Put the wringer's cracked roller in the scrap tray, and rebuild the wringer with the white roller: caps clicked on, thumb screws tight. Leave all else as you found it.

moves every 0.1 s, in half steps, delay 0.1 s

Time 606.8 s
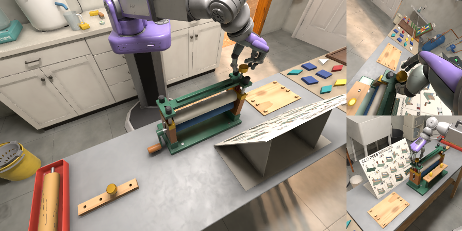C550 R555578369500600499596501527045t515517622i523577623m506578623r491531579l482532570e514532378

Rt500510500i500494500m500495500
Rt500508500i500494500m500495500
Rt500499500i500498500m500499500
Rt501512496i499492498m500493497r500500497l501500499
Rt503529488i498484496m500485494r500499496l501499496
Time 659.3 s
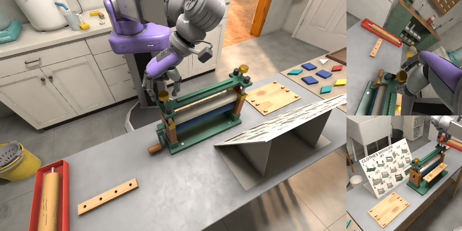C550 R487577337500600500401500484046t514516622i524578623m506578623r492531578l482532570e501530366

R499496503500434500500
R499498503497430499500
R498498501497432499500
R496498501499430498500
R496498501499430498500
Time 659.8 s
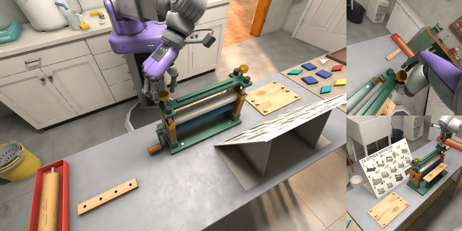C550 R487577337500600501425500434046t514516622i524578623m506578623r492532579l482532570e493531379

R496498501499432498500
R499498503499432498500
R498498501499430498500
R496498501497430499500
R496498501499430498500
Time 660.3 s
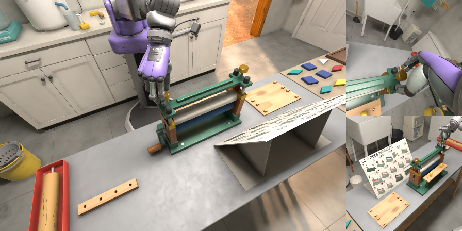C550 R487577337499600501477501403046t514516622i524578623m506578623r492532579l482532570e479531386

R496498501499432498500
R496498501499432498500
R496498501499430498500
R496498500501430497500
R496498500501430497500
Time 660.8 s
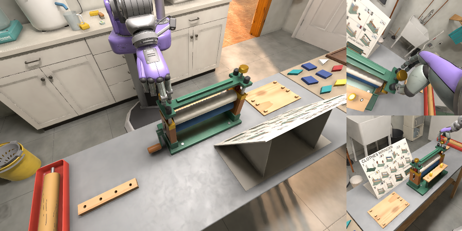C550 R487577337499600500538501407046t514516622i524578623m506578623r492532579l482532570e466531385

R498498501501430497500
R498498501501430497500
R500500500501430497500
R497500499501438497500
R498498501502450499500
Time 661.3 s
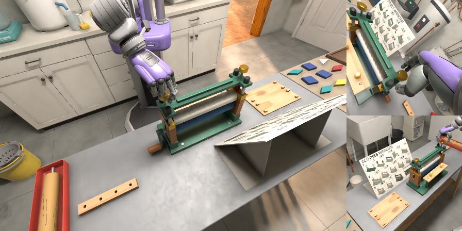C550 R487577337499600500585500447046t514516622i524578623m506578623r492532579l482532570e457531373

R496498501502462499500
R498498501502472499500
R498498501502482499500
hold
hold
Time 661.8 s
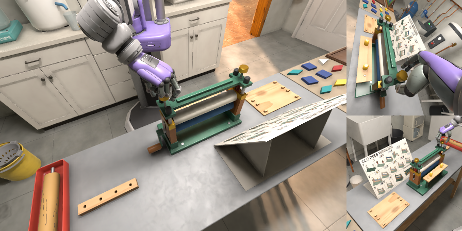C550 R487577337500600500597500477046t514516622i524578623m506578623r492532579l482532570e455531364

hold
hold
hold
R498500501
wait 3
Rt501504500i500496500m500496500
Rt501507500i500493500m500492500
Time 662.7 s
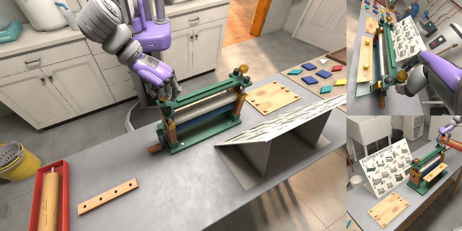C550 R487577337500600500597500477046t515516622i524578623m506578623r492532579l482532570e455531364

Rt500510500i500490500m500490500
Rt500511500i500490500m500489500
Rt500510500i500494500m500494500
Rt500500499i499498499m500498499
Rt501511496i499493499m500493497r500499497l500500499
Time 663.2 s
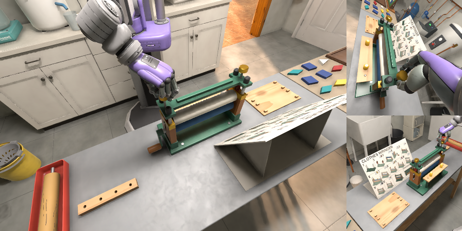C550 R487577337500600500597500477026t515526623i524568623m506568624r492532579l482532570e455531364

Rt502522491i498487497m499487494r500499496l501499496
Rt503530488i498483496m499483493r500499496
Rr500499496l502499496
R496496501498504501500t504529487i497483495m499483493r500499496l502500496
R496496501497512499500r500499496l501500496
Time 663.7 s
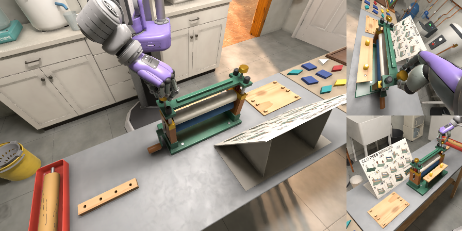C550 R487577337500600500597500477024t515528622i525566623m506567623r492530574l483531565e455531364

R496496501497522499500r500499496l501499496
R496496501500532500500t504529488r500499496l500499496
R496496501500538500500r500499496l500500496
R497496503500540500500t503529488r500499496
R497496503500540500500r500500496l500501498
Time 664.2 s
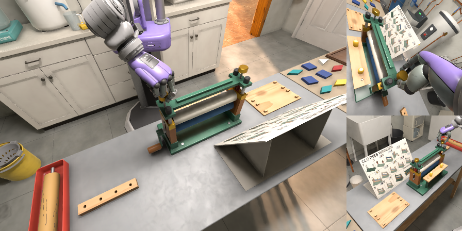C550 R487577336500600500589500454023t515528622i524566623m505566623r492529568l483531559e455531369

R499496503498540501500
R499496503498540501500r500500497
R499496503498540501500
R496496501500540500500
R499496503500540500500
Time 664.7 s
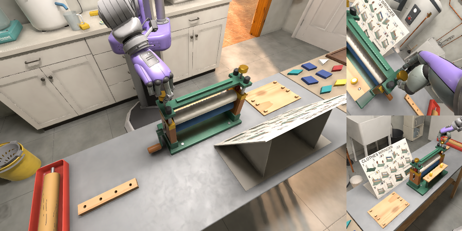C550 R487577337499600500564500423023t514528622i524566623m505566623r492528565l483531557e460532380

R499496503500540500500
R496496501498540501500
R497496503498540501500
R499496503498542501500
R499496503500540500500
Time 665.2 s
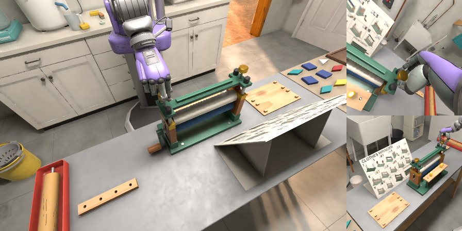C550 R487577337499600500536500407023t514528622i524566623m505566623r492528564l483531557e465532384

R499496503500540500500
R497496503500540500500
R497496503500540500500
R497496503500540500500
R497496503500540500500
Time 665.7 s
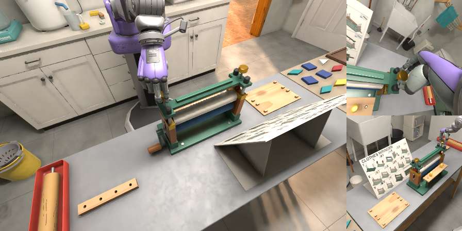C550 R487577337500600500501500400023t514528622i524566623m505566623r492528564l483531557e473532387

R499496503500540500500
R498496501501540502500
R498496501501540502500
R498496501500540500500
R499496503500540500500
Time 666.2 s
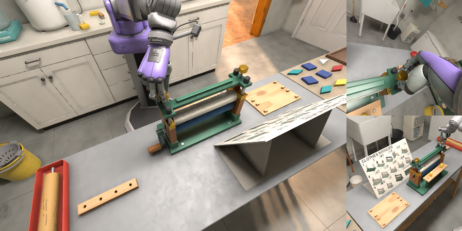C550 R487577337499600500465500406023t514528622i524566623m505566623r492528564l483531557e481532386

R499496503500540500500
R499496503500542500500
R499496503500540500500
R499496503501540502500
R499496503503540501500
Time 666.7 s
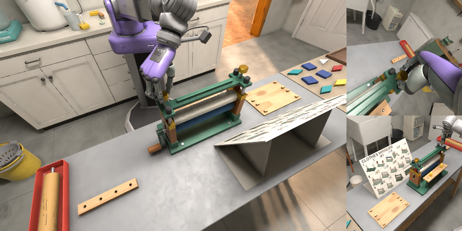C550 R487577337500600500434500425023t514528622i524566623m505566623r492528564l483531557e490532382

R499496503502540499500
R499496503500540500500
R497496503500540500500
R499498503500540500500
R499498503500540500500
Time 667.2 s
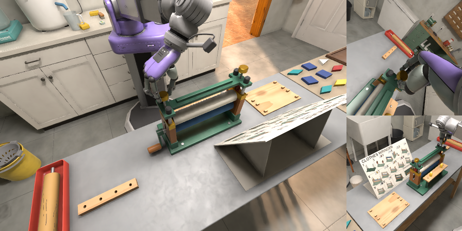C550 R487577337500600500412500453023t514528622i524566623m505566623r492528564l483531557e497531375

R497496503500540500500
R497496503502540499500
R498496501502540499500i497482495m501484494r500500498
R498496501500536500500
R498496501500528500500
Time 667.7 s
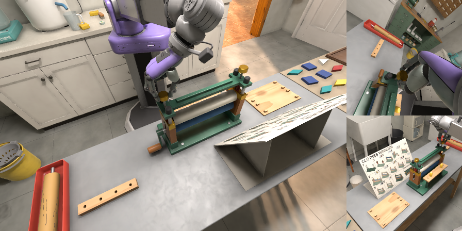C550 R487577337500600500401500487023t514528622i524566623m506566623r492528564l483531557e501531366

R496496501500518500500
hold
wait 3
R497494503
Rt506529488
hold
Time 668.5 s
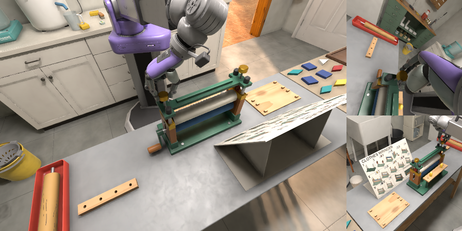C550 R487577337499600500400499498023t513527622i524566623m506566623r492528564l483531557e502531362

hold
Rt502516495i498491498m500492497r500500499
Rt499500500i500499500m500501500r500500501
Ri500501500r499500500
Rt500500499m500501500r500500499
R498496501t500500499i500501500r500500499
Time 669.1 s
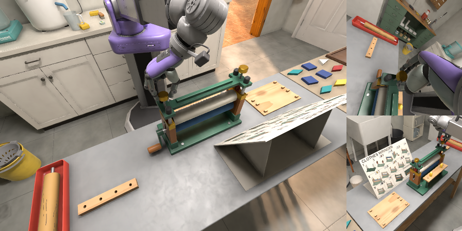C550 R487577337500600500400500498028t514525622i524567623m506568623r492528564l483531557e502531363

Ri500501500m500501500
Rt500496500i500505500m500505500r500500501
Rt501493500i500508500m500508499r499501505l499501504
Rt501492500i500509500m500509499r499501505l499500506
Rt501495500r499503507l500500510
Rt500498500m500502500r500502507l500500506
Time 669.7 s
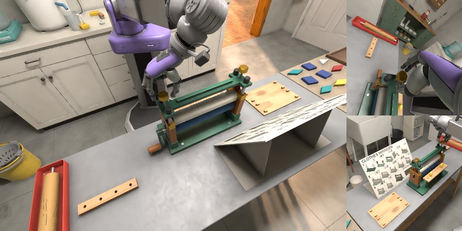C550 R487577337500600500400500498044t515517622i524577623m506577623r492529569l482532561e502531362

Rr500501507l500501504
R499498503500496500500l500501502
R499498503499488498500l500501504
R498498501499478498500t500501500l500500504
R498498501500470500500
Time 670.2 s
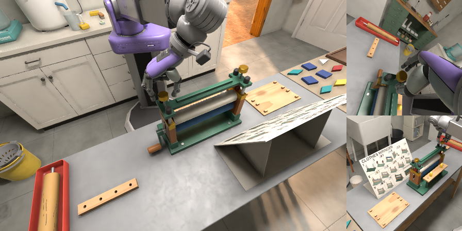C550 R487577337500600500400500492047t515516622i524578623m506578623r492531577l482532569e502531363

R499498503500458500500
R499498503500444500500
R497498503499434498500
R499498503499430498500
R499498503497430499500
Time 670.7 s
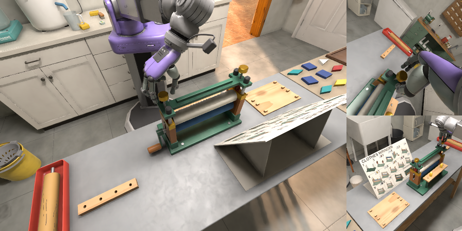C550 R487577337500600501414501449046t515517622i524578623m506578623r492531578l482532570e497531374

R499498503498430501500
R496498501499430498500
R496498501499432498500
R496498501499432498500
R496498501499430498500
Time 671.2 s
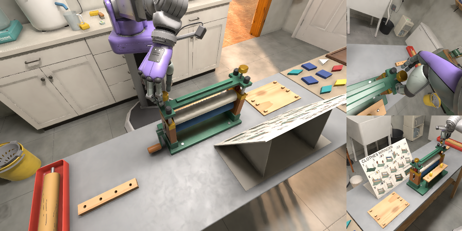C550 R487577337499600501460501408046t515517622i524578623m506578623r492531578l482532570e485531384

R496498501499430498500
R496498501499430498500
R496498501499432498500
R496496501499430498500
R498496501499430498500
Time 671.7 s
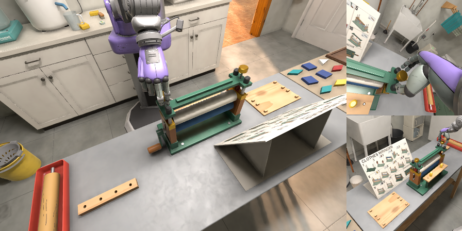C550 R487577337499600501520501402046t515517622i524578623m506578623r492531578l482532570e471532386

R498498501499430498500
R497498499501432497500
R496498500501432497500
R496498501501432497500
R496498501501430497500
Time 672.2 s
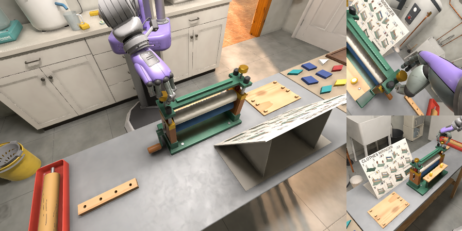C550 R487577337499600500577501436046t515517622i524578623m506578623r492531578l482532570e458531376

R498498501501436497500
R498498501502446499500
R498498501502460499500
R498498501502472499500
R498498501502482499500
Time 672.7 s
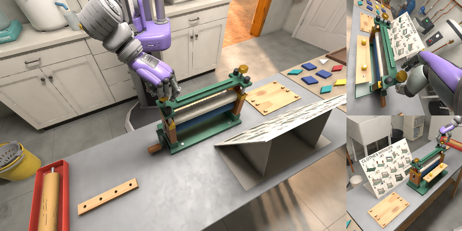C550 R487577337499600500596501473046t515517622i524578623m506578623r492531578l482532570e455531366

hold
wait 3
R499498503
R499500503
hold
hold
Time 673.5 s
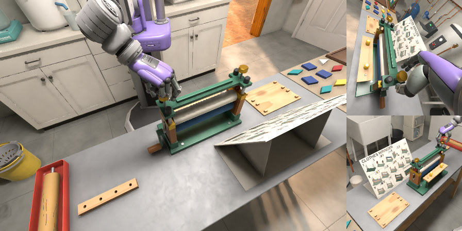C550 R487577337499600500598501478046t515517622i524578623m506578623r492531578l482532570e455531364

hold
Rt500502500i499496500m500497500
Rt500506500i499493500m500493500
Rt500509500i500490500m500490500
Rt500510500m500489500
Rt500510500i500493500m500495500
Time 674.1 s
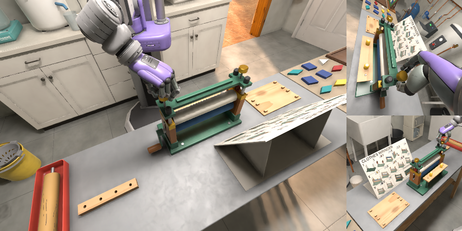C550 R487577337499600500598501478028t515525622i524569623m506568623r492531578l482532570e455531364

Rt500499500m500499500
Rt501509497i499493499m500494498r500500498l501500499
Rt503520492i498488497m499489495r500499496l501499496
Rr500499496l502499496
R498498501t502522493i498487497m499488496r500499496l502499496
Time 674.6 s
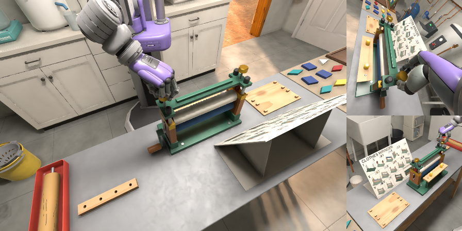C550 R487577337499600500598501478024t515526622i524566623m506566622r492530576l482531568e455531364

R498496501499504498500t502521493r500499496l502500496
R498496501497512499500r500499496l501499496
R498498501497524499500r500499496l501499496
R498498501499532498500r500499496l500500496
R497498503500538500500r500499496
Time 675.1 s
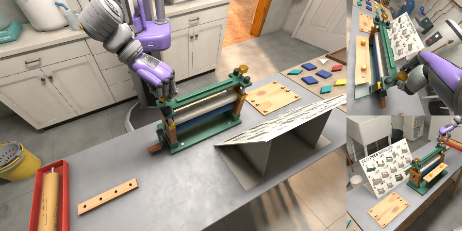C550 R487577337500600499594500467024t515526622i524565623m505566623r492529570l484530561e455532366

R497498503500540500500r500499496
R499498503500540500500r500500496l500501498
R497498503498540501500t503524491i498487497m500487495
R497498503498540501500t503522492i499488497m500488495r500500497
R496498501500542500500t503524491i498486497m500487495r500500497
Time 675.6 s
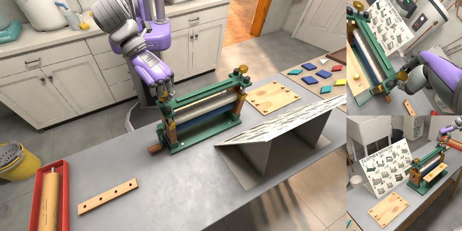C550 R487577337500600499575500433024t514527621i524565623m505566623r492528565l483531557e458532377

R496498501500542500500t503527490i498485496m500486494
R496498501498540501500t504529488i497483495m500484493r500501498
R497498503498540501500t502522492i498488497m500488495l501500500
R496498501500540500500t503524491i498487497m500487495
R496498501500540500500t503522492i498487497m500487495
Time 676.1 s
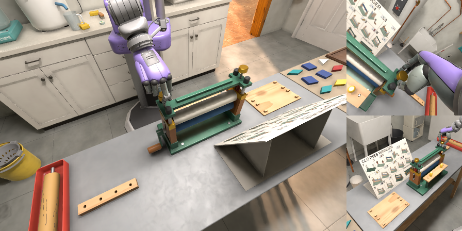C550 R487577337500600499549499413024t514527621i524565623m506566623r492529564l483531556e462532383

R496498501500540500500t503525491i497485496m500486494
R498498501500540500500t502521493i498488497m500488495
R499498503500540500500t503524492i497486497m499487495
R499498503501540502500t502521493i498488497m499488496
R499498503501540502500t503521493
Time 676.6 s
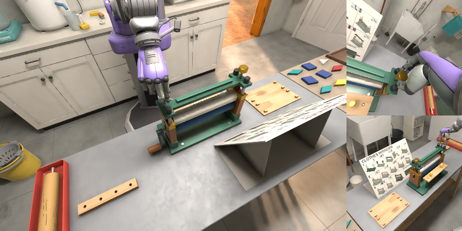C550 R487577337500600499515499401024t514527622i524565623m506566623r492529564l483531556e469532387

R499498503500540500500t503524491i498486496m500486494
R497498503500542500500t503523492i498488497m500487495
R499498503500540500500t504525490i497486496m499486494
R499498503500540500500t504528489i497484496m499484493
R499498503500540500500t504529488i497483496m499483493
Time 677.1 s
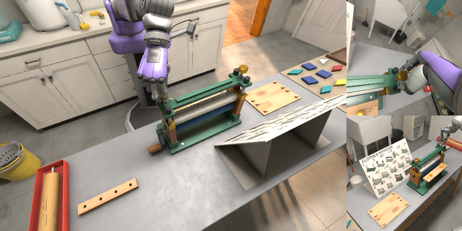C550 R487577337500600500479500402024t514527622i524565623m506566623r492529564l483531556e478532387

R499498503501540502500t504526490i497484496m500485494
R499498503501540502500t504529488i497483495m499483493
R500498504500540500500t505529488
R498500505500540500500
R497498503502540499500m500483493
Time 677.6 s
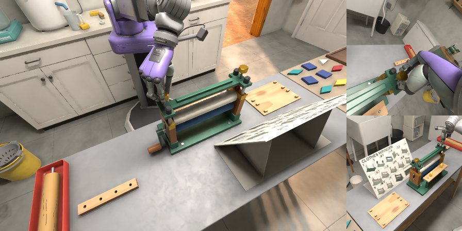C550 R487577337499600499446499416023t514527622i525565623m505566623r492529564l483531556e487532385

R498498501502540499500
R498498501502540499500
R499498503501542502500
R499500503500542500500
R501498502500540500500
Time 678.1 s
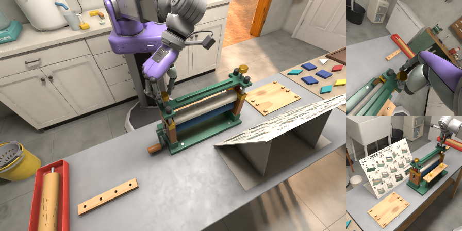C550 R487577337499600500419499441023t515527622i525565623m506566623r492529564l483531556e494532378

R501498502502540499500
R501498502502540499500
R499498503502540499500
R499498503500540500500
R499498503500540500500
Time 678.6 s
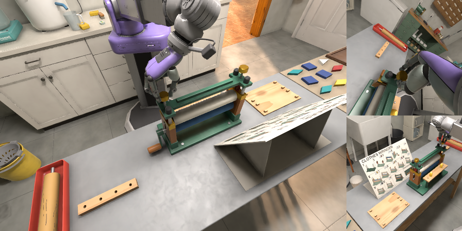C550 R487577337499600500404499474023t515527622i525565623m506566623r492529564l483531556e500531370

R499498503502534499500
R496498501502528499500
R497498503500518500500
R499498503500508500500t503525490i496484496m500485494
Rt502520493i496487497m500488495
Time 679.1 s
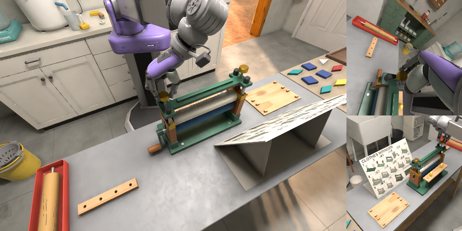C550 R487578337499600500400499498023t515527622i525565623m506566623r492529564l483531556e503531363

Rt503523491i496485496m500486494
Rt503526490i497483496m500485494
Rt501514496i498491498m500492497
Rt499500500i501500500m499500500r500500499
Rt500499500i500501500m500501500r500500499
Ri500501500m500501500r499500500
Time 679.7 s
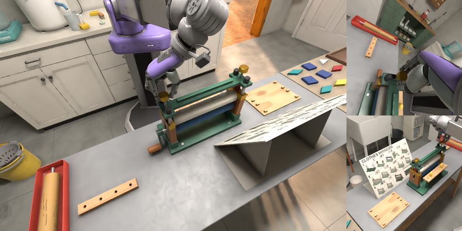C550 R487577337499600501400499498026t515526622i525566623m506567623r493529564l483531556e503531362

Rt500499500i499501500r499500500
Rm500501500r500501500
Rt500495500i499505500m500504500r500500501l500500501
Rt500493500i499510499m500509499r500500505l500500502
R496498501t500492500i499511499m500509499r500499506l499500506
Rt500496500i500506499m500505500r499502508l499500510
Rr499502508l499501507
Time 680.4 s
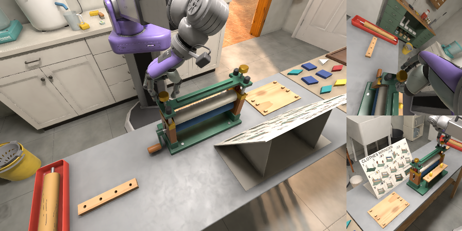C550 R488578337499600501400499498043t515519622i524577623m506577623r492529569l483531559e503531362

Ri500499500r499502506l500501506
R498498501500496500500l500501502
R498498501499488498500r500501502l500500504
R496498501499478498500l500500503
R497498503499468498500
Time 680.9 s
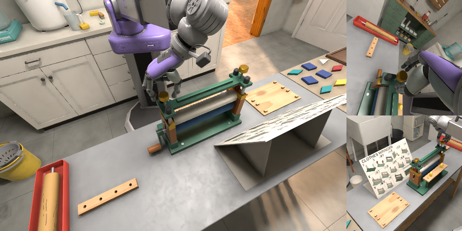C550 R487578337500600501400500495046t515517622i524578623m506578623r491531577l482532568e502531363

R497498503499458498500
R499498503500444500500
R499498503500434500500
R499498503497430499500
R496498501497430499500
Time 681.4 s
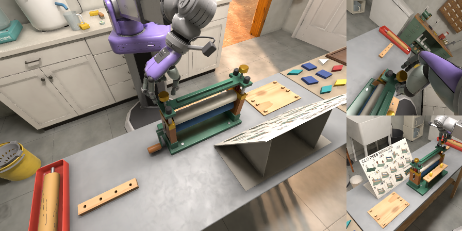C550 R487578337500600501411500454046t515517622i524578623m506578623r491532578l482532570e498531374

R496498501497432499500
R498498501499430498500
R498496501499432498500
R496496501499430498500
R496498501499430498500
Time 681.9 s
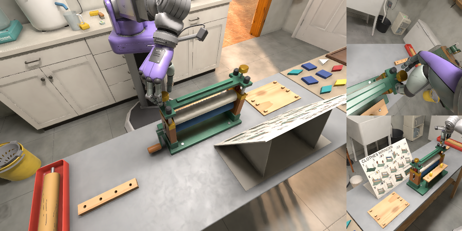C550 R487577337500600501460501408046t515517622i524578623m506578623r491532578l482532570e482532386

R496498501499432498500
R496498501499432498500
R498498501499430498500
R498498501499430498500
R498498501499430498500
